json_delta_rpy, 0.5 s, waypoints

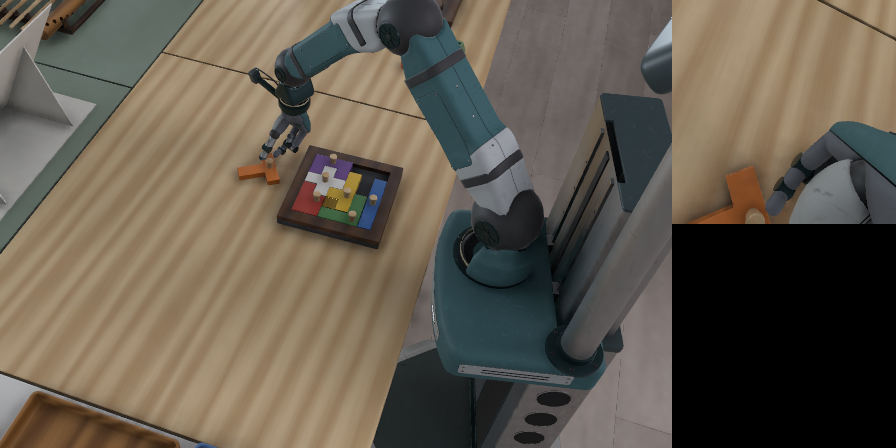R 485 -315 35, 38 47 -80, -50 -62 -60, 22, tips 21 4 125, 20 41 116, 5 40 64. Base. Camera 297 764 1151, 3 -63 -78, -99 -10 4

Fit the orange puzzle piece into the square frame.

{"arm": {"position": {"x": 1.5, "y": 1.8, "z": -16.6}, "thumb": {"thumb_x": 0.1, "thumb_y": 0.0, "thumb_z": 0.0}, "index": {"index_x": 0.0, "index_y": -0.7, "index_z": -0.6}, "middle": {"middle_x": 0.0, "middle_y": -0.1, "middle_z": 0.1}}, "base": {"forward": 0.1, "left": 0.0, "turn_left": 0.0}}
